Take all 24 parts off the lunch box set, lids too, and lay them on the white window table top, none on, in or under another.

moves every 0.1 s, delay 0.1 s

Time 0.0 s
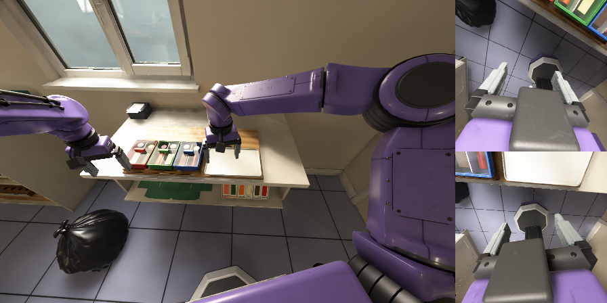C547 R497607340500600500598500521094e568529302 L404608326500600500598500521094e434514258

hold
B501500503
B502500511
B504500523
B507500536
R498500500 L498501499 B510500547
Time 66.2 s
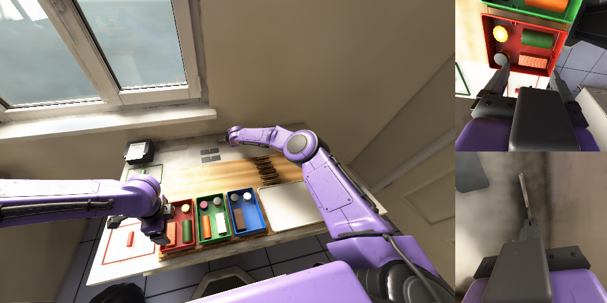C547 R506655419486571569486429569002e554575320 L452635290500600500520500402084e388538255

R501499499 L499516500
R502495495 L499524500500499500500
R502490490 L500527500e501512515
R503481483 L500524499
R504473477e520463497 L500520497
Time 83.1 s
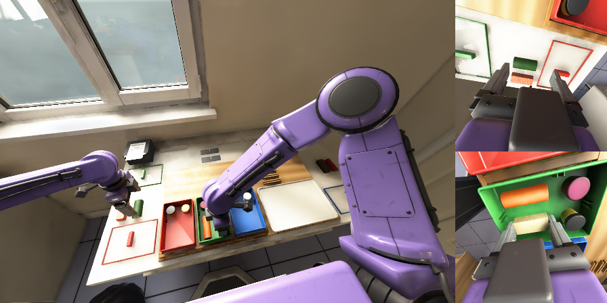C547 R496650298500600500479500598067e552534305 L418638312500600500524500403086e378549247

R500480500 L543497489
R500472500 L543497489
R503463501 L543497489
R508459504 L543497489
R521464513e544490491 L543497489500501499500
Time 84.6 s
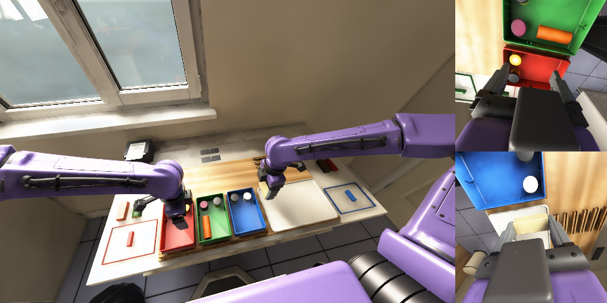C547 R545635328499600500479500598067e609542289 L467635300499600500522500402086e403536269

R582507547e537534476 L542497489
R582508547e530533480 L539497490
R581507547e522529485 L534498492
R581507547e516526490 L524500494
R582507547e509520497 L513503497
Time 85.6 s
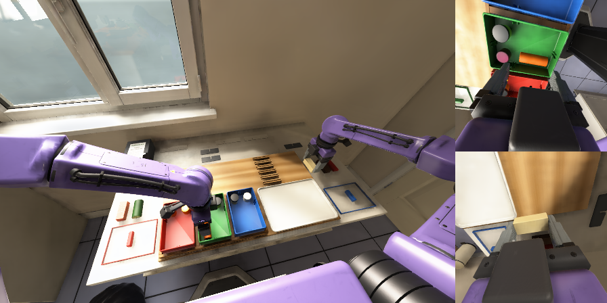C547 R603643362499600499479501598067e620559286 L482635296500600500521500402086e416534275

R535538521
R519536512
R509530506
R503519503
R501510501
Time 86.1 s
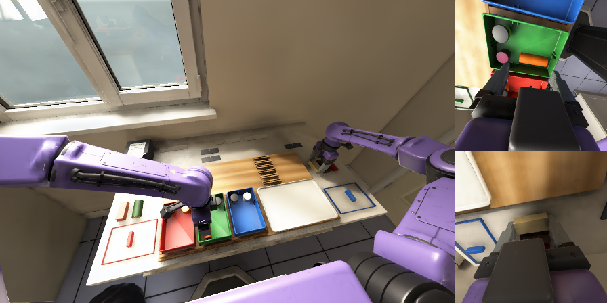C547 R612656367500600500479500598067e617564292 L482635296500600500521500402086e416534275

hold
hold
hold
hold
R500500500500500500514 L499508499
R500498500 L499516499
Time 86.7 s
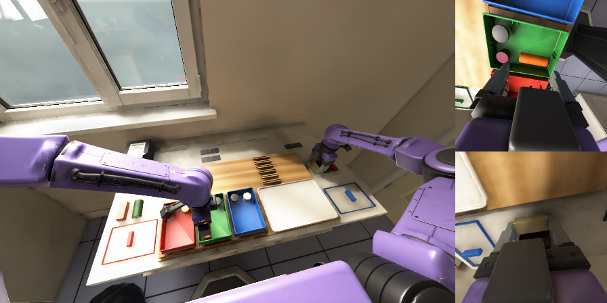C547 R612657367500600500479500598075e617564293 L482635296500600500521500402086e416534276

R500491500 L499524499
R500482500 L499527499
R500469500 L500524499500501499500
R499458500 L500520497
R499456500 L500517497
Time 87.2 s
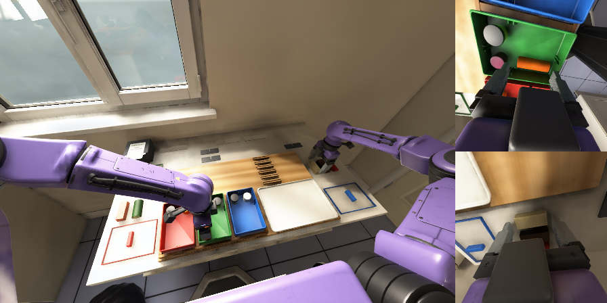C547 R612648368500600501479499598081e618561290 L482645296500600500520500402086e418537279

R500461499 L500515496500500500500
R500473499 L500515498e504508507
Re503500496 L500514499
R500494500
hold
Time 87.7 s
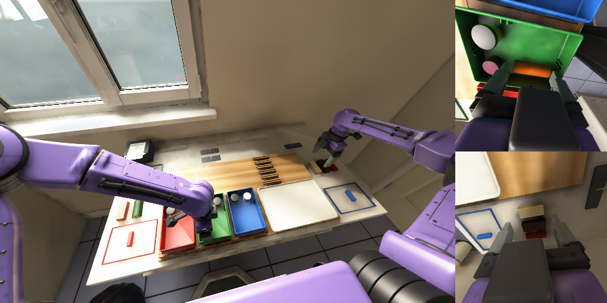C547 R612639367500600500479500598081e619559287 L482650295500600500520500402086e420540282

L500502500
hold
hold
R490499495500501500460 L500500500500500500484
R479499489500503500460
R463498481500506500460
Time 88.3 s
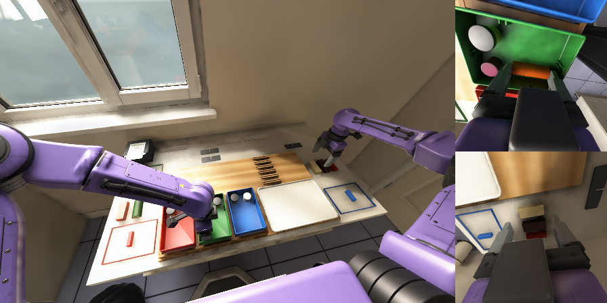C547 R610639366500600500480500598081e620559286 L482651295500600500520500402076e420540282

R450497475500509500500
R441496470500512500460 L500495500
R436496467500514500490 L500490500
R434496466499516500500e497485496 L500483500
R433496465499517501500 L500477499
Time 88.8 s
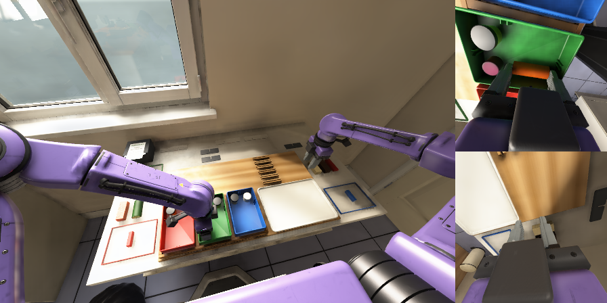C547 R590638356501600501495499600036e621555283 L482648295500600500521500402075e420539281

R433496465499518501500 L499468500
R433496465500519501500 L496461501
R433496466500520501500e478471512 L486462505e475487479
R433496466499520501500e473470515 L472467510e466493477
R433496466499520501500e468470517 L454477517e454501474
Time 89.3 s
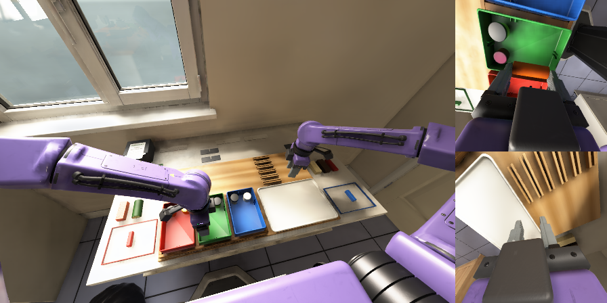C547 R565636344500600501520499598036e614545286 L479636297500600500520500402075e413534274

R432497465499520500500e463470518 L438485523e448508470
R432497465499520500500 L427492527e445514467
R432497465500519500500 L421497528e447519465
R433496465500517501500 L418501529500499501500e451522466
R433497465499516501500 L418505529
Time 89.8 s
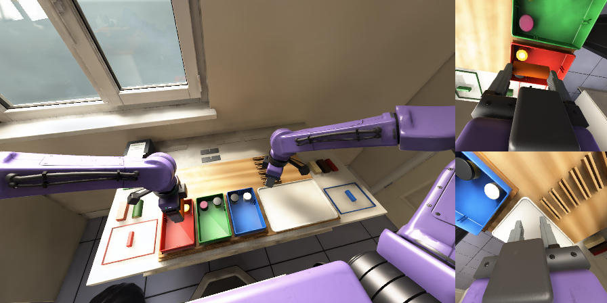C547 R537635329501600501545499589036e598534293 L451632307501600500521500402075e393539262

R434496466499514501500 L419513529
R436497467499513501500 L423523527500499501500
R444498471 L433537524e477532490
R455499477500506501500 L447548518
R471501485 L465553512
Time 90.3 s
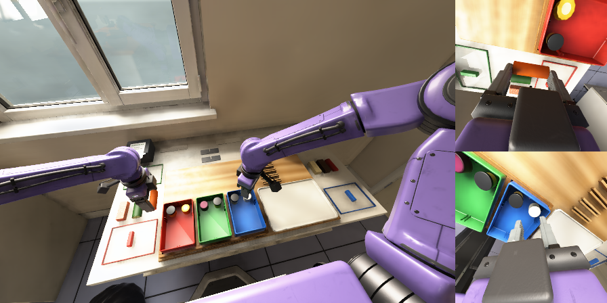C547 R518634319501600500557499582036e578526296 L427640316501600499522499402075e382550255

R484503492 L480550507
R494504497 L492541504
R498504499 L497531501
L499520500
hold
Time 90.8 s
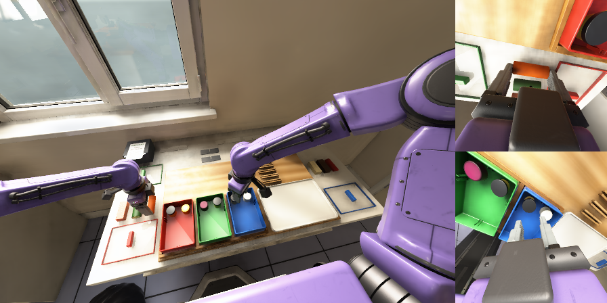C547 R514635317500600500558500582036e574525297 L422656318500600500522500402075e381556259

R500501500 L500504500
hold
hold
hold
R500509499500501500500e499505505 L500500500500500500514
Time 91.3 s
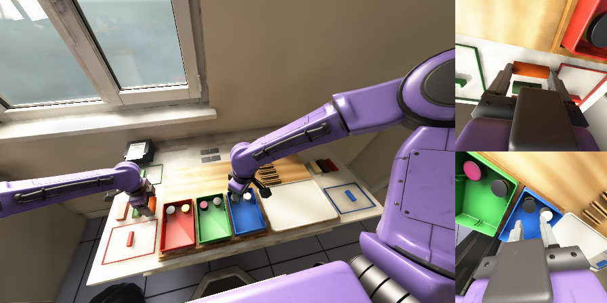C547 R514635317500600500558500582036e574525297 L422657318500600500522500402076e382556260

R500517499 L500498500
R501523499 L500491500
R500522500500501500500 L500482500
R498519502 L500469500e497488488
R496516503 L500458499e496486484
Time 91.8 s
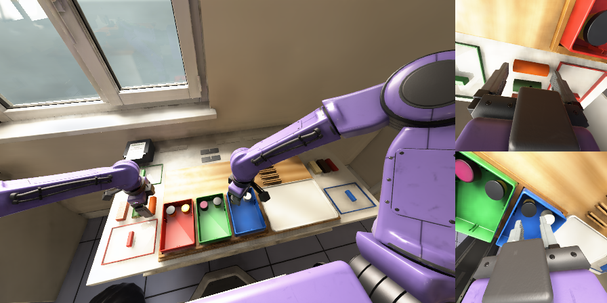C547 R514642317500600500559500581036e571528300 L422652318500600500522500402089e381554258

R494513505 L501456499
R492511506 L501461500
R493507505 L501474500
L500486500
hold
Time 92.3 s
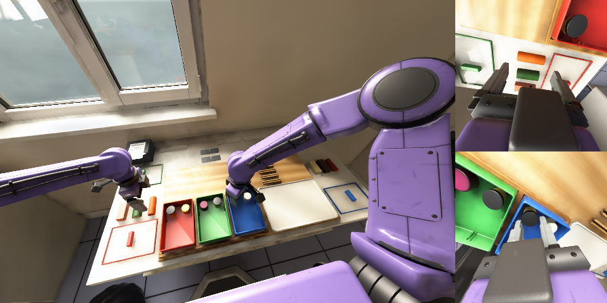C547 R511646319500600500559500581036e567530303 L422639318500600500522500402089e380550253

hold
hold
hold
R500500500500500500490 L506499497500491500460
L512498495500482500460
L517497493500474500460
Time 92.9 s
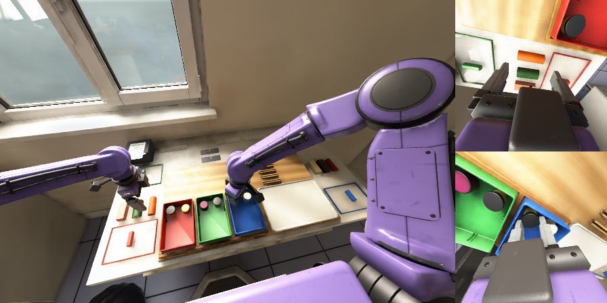C547 R511646319500600500559500581031e567530303 L422639317500600500525500403063e381549253

L517496493500469500487e509487504
R501495500500500500494 L517497493500468500500e509487504
R501490500 L515497494500467500500e509488504
R500480500 L514498494500467500500
R501471499 L513497494500467500500
